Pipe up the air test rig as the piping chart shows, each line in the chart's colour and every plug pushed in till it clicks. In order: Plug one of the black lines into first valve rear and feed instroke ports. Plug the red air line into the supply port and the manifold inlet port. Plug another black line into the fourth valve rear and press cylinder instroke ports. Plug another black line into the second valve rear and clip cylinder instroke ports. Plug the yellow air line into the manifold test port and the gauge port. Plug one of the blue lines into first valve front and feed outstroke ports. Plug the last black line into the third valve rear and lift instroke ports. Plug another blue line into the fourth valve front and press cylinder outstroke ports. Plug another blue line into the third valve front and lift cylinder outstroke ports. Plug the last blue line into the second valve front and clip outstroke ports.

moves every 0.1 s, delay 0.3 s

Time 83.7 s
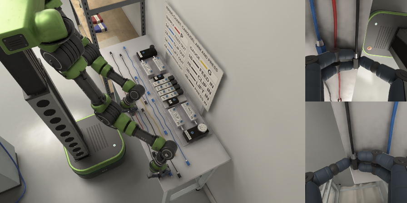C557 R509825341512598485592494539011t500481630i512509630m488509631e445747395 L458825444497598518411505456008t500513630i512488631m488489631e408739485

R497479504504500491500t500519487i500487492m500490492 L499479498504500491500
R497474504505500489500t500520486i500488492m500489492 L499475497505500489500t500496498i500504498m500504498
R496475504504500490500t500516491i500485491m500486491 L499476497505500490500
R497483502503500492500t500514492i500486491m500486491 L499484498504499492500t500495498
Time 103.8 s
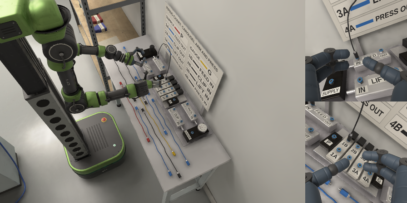C557 R503793471559559555581455462021t500480630i512518630m488519630e402742410 L482792530591517538526547416022t500520629i512481630m488481630e346741509

R488513424478487504500 L459513468514508525500
R488515425478488504500 L460514469513507527500
R489516426479489504500 L462515471512508529500
R489517428479490504500 L464515472511508530500
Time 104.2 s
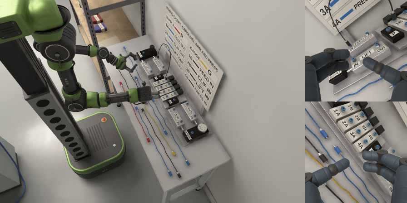C557 R499797447546576546587452490021t500480630i512518630m488519630e403742412 L468797519589532532504564423022t500520629i512481630m488481630e336738511

R490517432479491503500 L467516473510508532500
R491518437479492503500 L470517474509508533500
R492518444480493503500 L474516477507509534500
R493518451481493502500 L478517479506510535500
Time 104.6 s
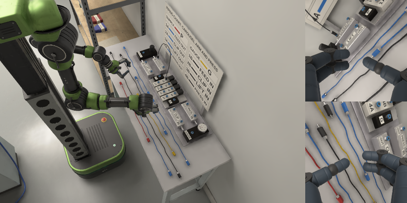C557 R495802422539586532589456511021t500480630i512518630m488519630e404742413 L456802509578555530476571433022t500520629i512481630m488481630e334738517

R494518459482494502500 L482517482505510535500
R495517466483495502500 L486517485504510535500
R497517474484496502500 L490515488503511534500
R498515481485497502500 L493514490502511533500
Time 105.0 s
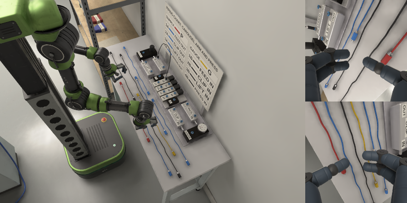C557 R493808404534593515589463526021t500480630i512518630m488519630e405742414 L447808502557577529446562443021t500520629i512481630m488481630e345741517

R498513488487498502500 L496512493501509528500
R498509493490498501500 L498509495501507521500
R499505496 L498505497500504513500
L498502499500502507500
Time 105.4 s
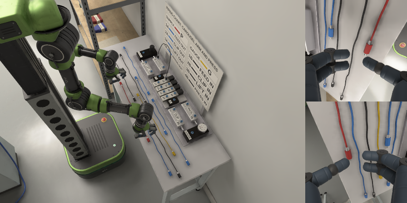C557 R492813395532595500588470536021t500480630i512518630m488519630e405743414 L443813499529591528421540453021t500520629i512481630m488481630e360743513

R498501500499500500500
L499500500
hold
hold
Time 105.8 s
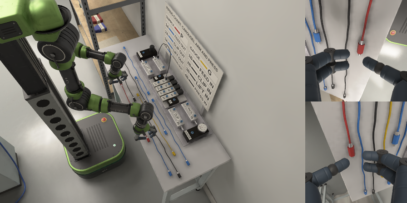C557 R492816393531595494588473539021t500480630i512518630m488519630e406743413 L442815498516595528414527457021t500520629i512481630m488481630e366743511

R500499500
hold
hold
hold
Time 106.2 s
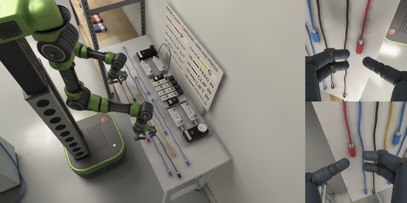C557 R492816393531595494588474539021t500480630i512518630m488519630e406743413 L443816498516595527414527457021t500520629i512481630m488481630e367743511

R500512499500500507500t500501499 L500513500495501505500
R500523499500500513500t500504498i500497499m500498499 L501525500491502509500t500496498i500503499m500503499
R501526499500500513500t500502500i500498501m500498501 L502528500491501509500t500498500i500502500m500502500
R500520499t500504498i500497499m500497499 L501522500t500495498i500503499m500503499
R494511497t500500501i500500501m500499501 L496512498497500502500t500500501i500501501m500501501
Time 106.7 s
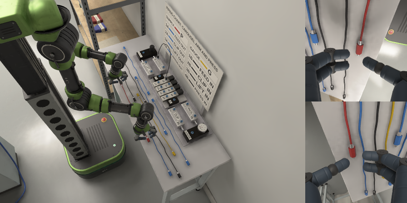C557 R492819393526596494589478539020t500481629i512518630m488518630e410743413 L443819498512596524412522457021t500519629i512482630m488482630e369743511

R487505495 L491505497t500496498i500503499m500503499
R482501493 L487501496t500502501i500500501m500500501
R482500493499500500500 L488501495500500501500
R487501496495500503500 L493501496500500506500
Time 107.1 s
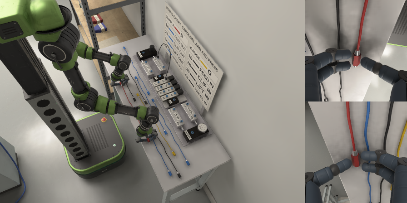C557 R491824392519598494591485539016t500483629i512516630m488517630e414743412 L442824497507598519411515456015t500516629i512484630m488484630e372742510

R494501500491500506500 L498502497501500510500t500501501
R499501502491500506500 L501501499501499510500
hold
hold
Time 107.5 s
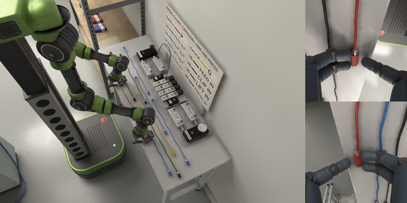C557 R486824391516598490591489540017t500483629i512517631m488517631e411743413 L439825496503598519411511456017t500518629i512484631m488484631e373742510

R498499500
hold
hold
L499500500
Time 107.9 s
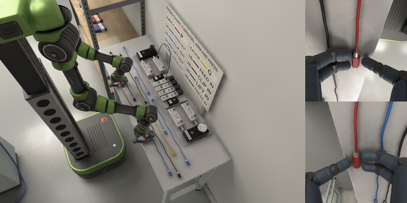C557 R487825391513598485591494540017t500483629i512517631m488517631e413743412 L440825496497598519411506456017t500518630i512484631m488484631e377742509

hold
R499501501 L500501500
hold
hold
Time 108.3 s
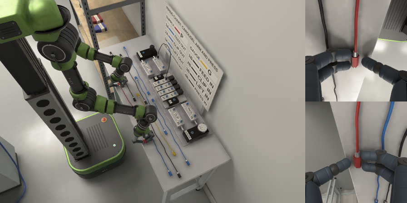C557 R486825391513598485591494540017t500483629i512517631m488517631e413743412 L440825495497598519411506456017t500518630i512484631m488484631e377742509

L499500500
hold
hold
R500500500t500505500i500495500m500495500 L500501500t500495500i500505500m500505500
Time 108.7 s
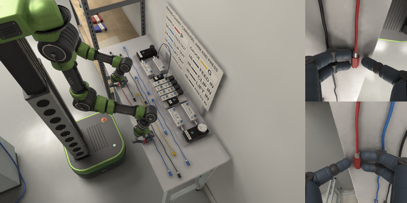C557 R486825391513598485591494540017t500483629i512517631m488517631e413743412 L440825495497598519411506456016t500517629i512484631m488484631e377742509

R500501501
R500501502t500505500i500495500m500495500 L501502501i500505500m500505500
R500501503t500505500m500495500 L501502501t500496501i500505500m500505500
R500501502t500499500i500500499m500495500 Lt500498499i500502499m500502499
Rt500503498i500497498m500498498 Lt500497498i500502498m500502498
R500500501i500496498m500498498 L500501501
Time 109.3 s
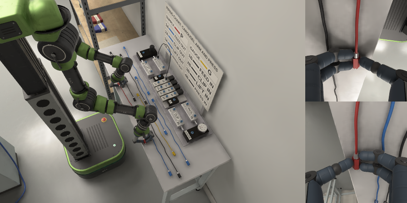C557 R486825391513598485591494540009t500487629i512513631m488512631e414743412 L440825495497598519411506456008t500513629i512488631m488488631e378742509

R499496501501500498500t500504498m500498498 L500497500501500498500i500502499
R499488502503500494500 L500489498503500494500
R497479503505500490500 L500479497504500490500
R496475503505500489500 L499475496505500489500
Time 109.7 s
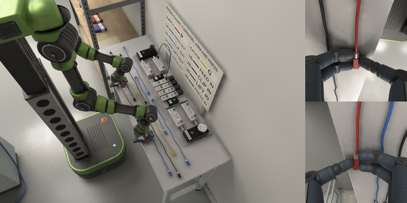C557 R487825392513598485591494540007t500487629i512512630m488511631e413743412 L440826495497598519411506456007t500513628i512488630m488488630e378742509

R496476503504500490500t500505498i500496498m500496498 L499476497505500490500t500496499i500503499m500503499
R497483503503500493500 L499484498503500493500t500496498i500504498
Lt500495498m500504498
Rt500506497i500495498m500495497 Li500505497m500505497
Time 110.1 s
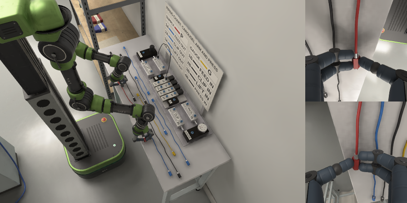C557 R487820392522597490590483539007t500488629i512512631m488511631e405743413 L441820495506597524412517456007t500513628i512488631m488488630e371743510

R500499500 Lt500494497
Rt500507496i500494497m500494496 Li500506497m500506497
hold
Rt500507496i500493497m500493496 Lt500493497i500507497m500507497
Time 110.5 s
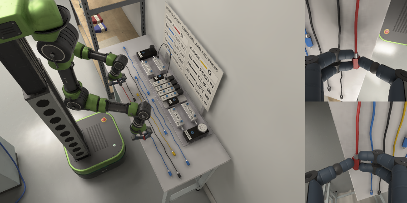C557 R486817393526596492590479539006t500488629i512512631m488511631e403742414 L441817494511596525413521457006t500512628i512489630m488489630e369743511

Lt500493496m500507496
R498499500t500508495i500493496m500492495 L498499500
Lt500492495i500508495m500509495
Lt500491494
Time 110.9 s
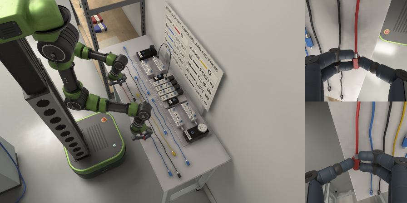C557 R486817393526596492590479539006t500489628i512512631m488511631e403742414 L441817494511596525413521457005t500511628i512489631m488489631e369743511

Rt500510494i500491495m500491495
hold
Lt500490495i500510495m500510495
Rt500511493i500490494m500490494
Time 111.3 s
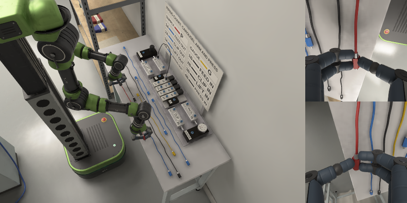C557 R486817393526596492590479539005t500489628i512512631m488511631e403742414 L441817494511596525412521457005t500511628i512489631m488489631e369743511

R500496502502500499500 L500496501500500499500t500489494i500510494m500510494
R500491505505500498500 L500491503499499497500
R501483513511500496500 L502482508497496493500t500489493i500511494m500512493
R503474523518501495500t500512492i500488493m500488493 L504473515495494488500
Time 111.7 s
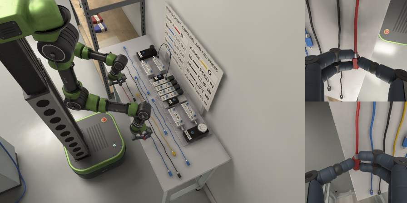C557 R486817393526596492590479539005t500490627i512512631m488511631e403742414 L441817494511596525412521457004t500510627i512489631m488489631e369743511

R505469536524502494500 L507467524492491484500t500488492i500512493m500513492
R508468549528503493500 L510466532491490481500
R510470559529504494500 L513468538490489480500
R511474566529505495500t500513492i500487492m500487492 L516471541490489479500t500487491i500513492m500514491
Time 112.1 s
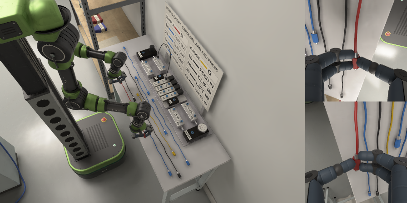C557 R487811398530595504589470535004t500491627i512512631m488511631e401742414 L442811497518596522416527452003t500509627i512489631m488489631e362743512

R512477569528506496500 L518475543491488479500
R512480571527506497500 L518478543491488479500
R512482573526507497500t500514491i500486491m500486491 L518481544491488480500t500486490i500514491m500515490
R511484573526507498500 L519482544491489480500
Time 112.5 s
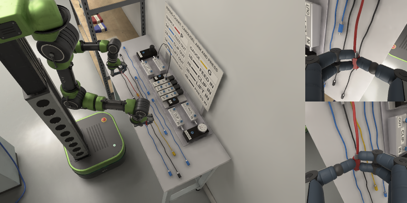C557 R491802417537588531588456519004t500491626i512512631m488511631e400742414 L447801509536592515430537439003t500509627i512489631m488489631e353742512

R511486574526508499500 L519485544491489479500
R511487574525509499500 L521486544490489479500
R511488575525510499500 L521488544490488478500
R510489575525511500500 L523490544490487477500
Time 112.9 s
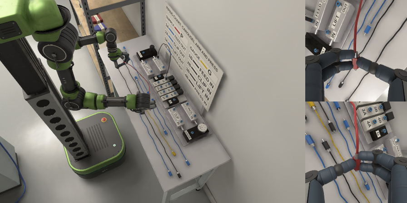C557 R495796441543575550587451500004t500491626i512512631m488512631e400742412 L454795523554584511447543427003t500509627i512490631m488489631e350742508

R510490574525512500500 L523492544489487476500
R511491574526513500500 L524493543489486475500
R512493572526514500500 L524495542488486475500
R512495569527515500500 L525497541487485474500
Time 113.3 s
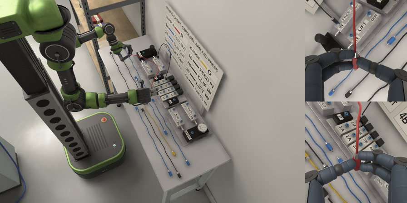C557 R499792465549560563585453477003t500491626i512512631m488512631e402742410 L462791536571570510468544416003t500509627i512490631m488489631e352742505

R513498564527516500500 L525499538487484473500
R513500557526517499500 L524501534487484472500
R514502548525517499500 L523503528487484472500
R513505539524517499500 L521505523487485474500
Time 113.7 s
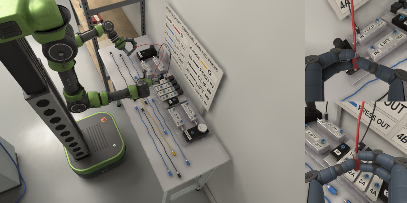C557 R503789488560541569580463452003t500491626i512512631m488512631e406743410 L471789550586550513493537407003t500509627i512490631m488489631e357742506

R512506529520516499500 L518506517489487477500
R510507519515513499500 L514506512492490482500
R507505511510509500500 L509504507495493488500
L504502503497496494500
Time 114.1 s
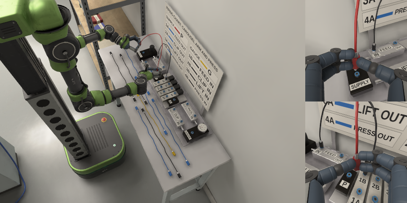C557 R508789504572521566569479431003t500491626i512512631m488512631e412743412 L479790559594525523518521404003t500509627i512490631m488489631e362743510

R501501501
hold
hold
hold
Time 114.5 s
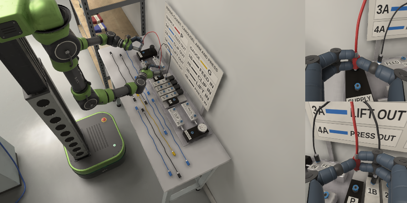C557 R511791508579514560562487422003t500491626i512512631m488512631e415743414 L482791562595514529528512405003t500509627i512490631m488489631e365743512

hold
hold
L500499499
hold
hold
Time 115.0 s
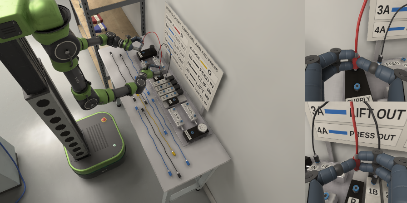C557 R511791508579514560561488422003t500491626i512512631m488512631e415743414 L482791562594514530528511405003t500509627i512490631m488489631e365743512

R499506499501500499500 L499506498500500498500
R499514499502500498500 L499514498500500496500
R499525499503500497500 L499525498500500494500
R500531499504500497500 L500530499500500494500
R500531499 L500531500
R500528498 L499528500
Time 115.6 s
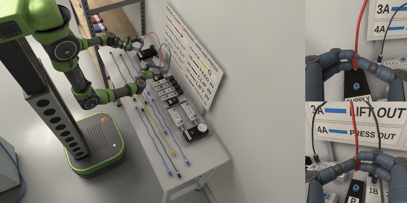C557 R511793508579512560561488422003t500491626i512512631m488512631e417743416 L482793562595512530528511405003t500509627i512490631m488489631e367743514

R499523499 L499522499500500499500
R499518499 L498518499
R499515499 L499515499
R499514499 L499514499
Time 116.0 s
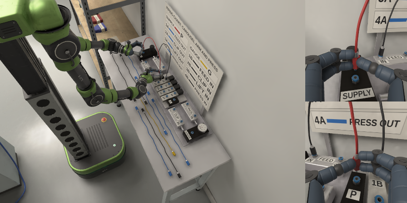C557 R511803508579509561561489422003t500491626i512512631m488512631e424742421 L482803562595508530529509405003t500509627i512490631m488489631e373742520

R499512499 L499512499
R499511498 L498511499
hold
hold
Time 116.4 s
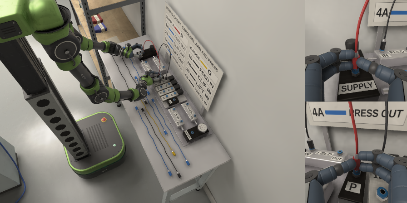C557 R511807508579508561561489422003t500491626i512512631m488512631e428741424 L482807562595506529529509405003t500509626i512490631m488489631e377741523

L499506499
hold
hold
hold
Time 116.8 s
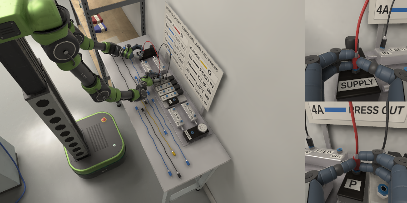C557 R511809508579508561561489422003t500491626i512512631m488512631e429740425 L482809562595506529529509405003t500509626i512490631m488489631e379741524

hold
hold
R498501499 L499501499
R498498499 L500498498
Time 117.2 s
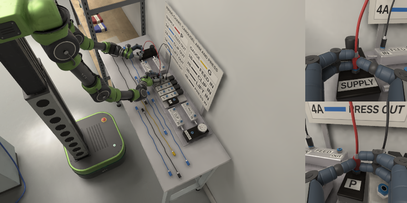C557 R511809508579508561561489422003t500491626i512512631m488512631e429740425 L482809562595506529529509405003t500509626i512490631m488489631e379741524

L500497498
hold
hold
hold
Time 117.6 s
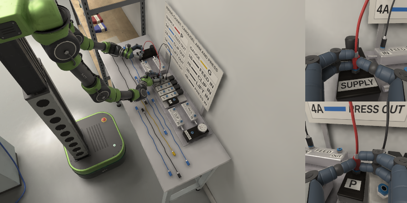C557 R511809508579509561561489422003t500491626i512512631m488512631e428741424 L482809562595507530529509405003t500509626i512490630m488489631e377741523

hold
Rt500512492i500487492m500486492 Lt500487491i500512492m500514491
Rt500503497i500494495m500494495 Lt500496497i500504496m500506495
Rt500493502i500503499m500503499 Lt500507501i500495499m500496498
Rt500489503i500506499m500507499 Lt500511503i500492500m500493499
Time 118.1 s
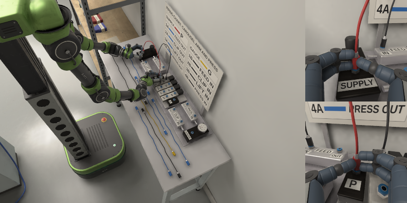C557 R511809508579509561561489422004t500491626i512512631m488512631e428741424 L482809562595507530529509405003t500509626i512490630m488488631e377741523

Rt500488504i500507500m500507500 Lt500512504i500491501m500493500
Lt500508503i500494501
Rt500497501i500502500m500502500 Lt500502501i500498500
Rt500501500 Lm500499500
Rt500501500
